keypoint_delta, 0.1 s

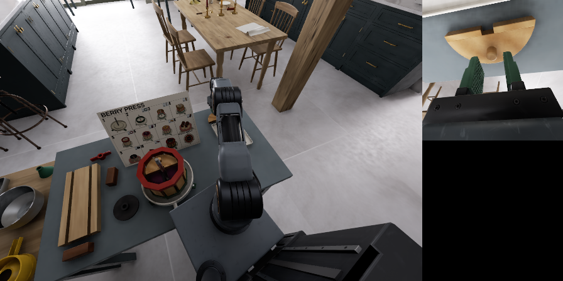R 30 702 726, 0 100 0, -91 0 -42, 34. Base. Camera 1522, 0 82 57, 100 0 0

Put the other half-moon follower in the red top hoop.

R501504500 B500500500
